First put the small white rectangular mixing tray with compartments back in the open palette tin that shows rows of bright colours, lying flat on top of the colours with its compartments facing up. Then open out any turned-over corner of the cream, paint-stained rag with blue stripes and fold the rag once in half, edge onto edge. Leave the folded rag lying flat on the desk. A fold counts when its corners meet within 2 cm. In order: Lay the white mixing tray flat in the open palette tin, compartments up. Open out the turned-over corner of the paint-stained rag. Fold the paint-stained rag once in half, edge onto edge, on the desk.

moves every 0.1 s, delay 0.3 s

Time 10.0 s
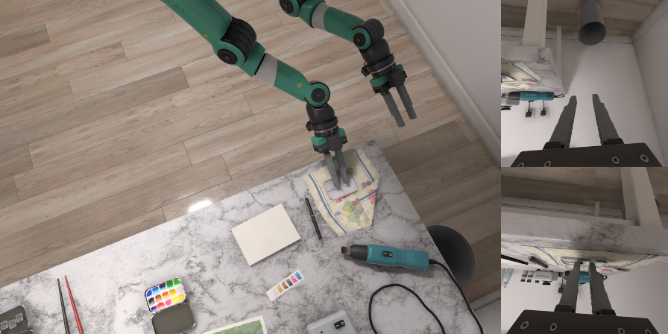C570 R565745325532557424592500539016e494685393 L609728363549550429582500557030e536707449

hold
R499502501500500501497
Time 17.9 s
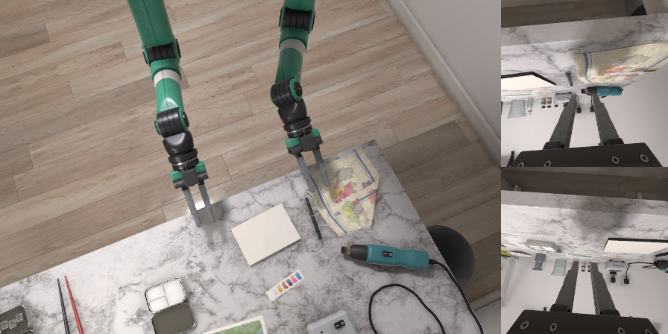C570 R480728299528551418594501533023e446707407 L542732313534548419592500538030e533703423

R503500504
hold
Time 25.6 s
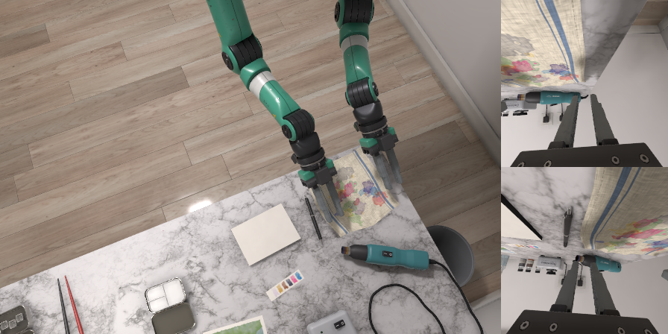C570 R557734299540553425588500547023e499699396 L597734321540553425588500548022e571698428

R514526475506500497500 L518526476501501507500
R509524485 L512524485
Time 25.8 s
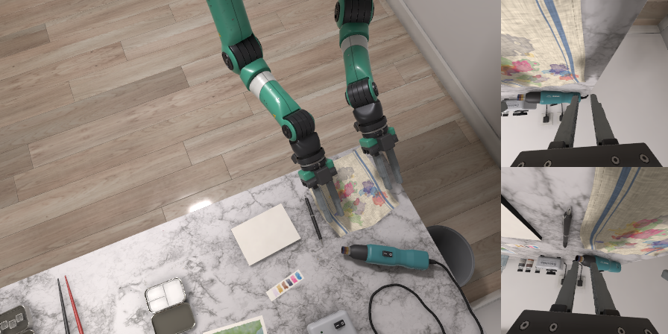C570 R558736299540554426588499547023e500697394 L597736320540553425588501548022e572696425

R504520492504500499493 L506520493502500503494
R503513497 L502513496501500502500
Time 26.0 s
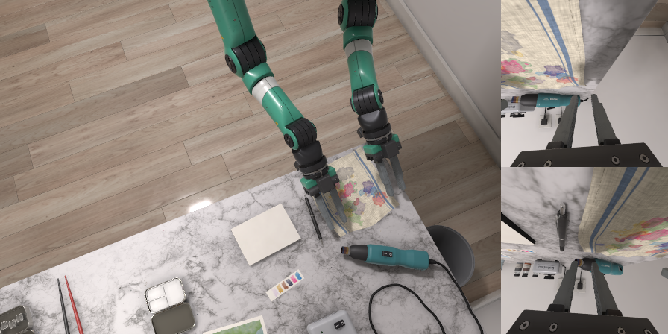C570 R562740292542555428588495547027e503692388 L602740314537555425588505547025e574693420

R503507500501500500491 L499507497501500501488
R503503501 L497503498
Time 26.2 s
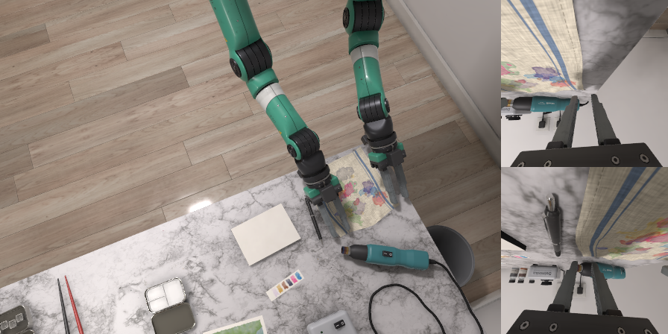C570 R562744291542556429588494547022e506689384 L603744312536556425588506547025e575690416

R503502503500500501493 L496502498500500500495
R503502503501500500493 L496501499
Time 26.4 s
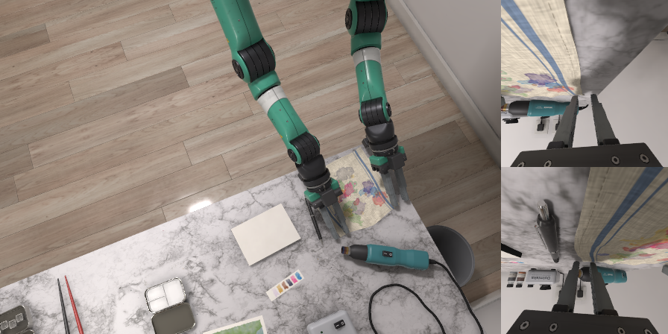C570 R563745291542557429588493547014e506687382 L603745312535557426588507547014e576689415

R503502503 L496502499500500500495
R503502503501500500495 L496502499
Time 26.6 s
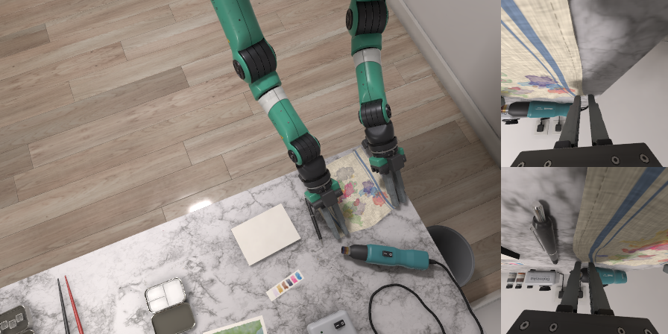C570 R563745291542556429588493547007e507687382 L603745311535557426588507547008e575689414

R504502504 L496502499
L497502500
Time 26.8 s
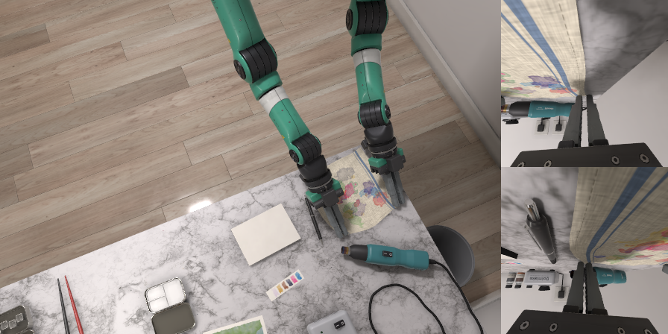C570 R564745291542557429588493547003e507687382 L602745311535557426588507547002e575688414

hold
hold
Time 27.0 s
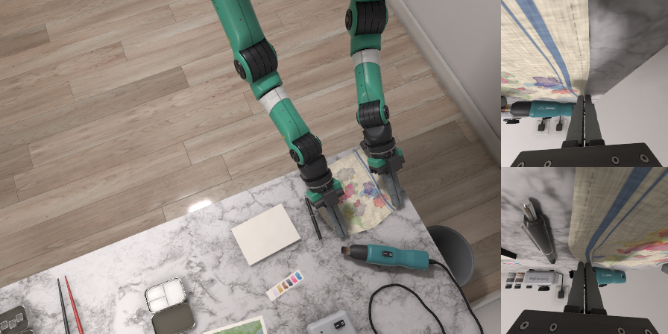C570 R564745291542557429588493547002e507687382 L602745311535557425588507547002e575688414

hold
R500490503497500501500 L500489503499500498500
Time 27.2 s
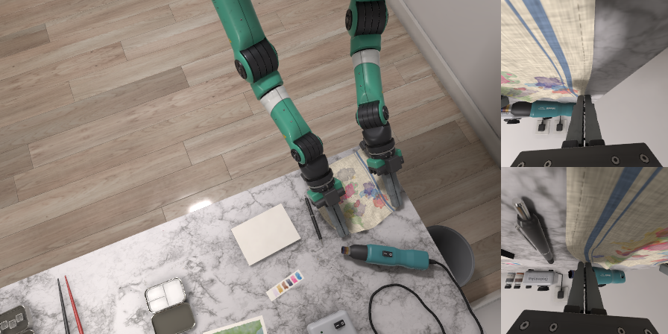C570 R565745291542557429588493547002e507687382 L601745311535557425588507547002e575688413

R500475504494500500500 L501474504497500495500
R501454506489500499500 L502453506494500492500
R501437506486501498500 L503437507491500490500
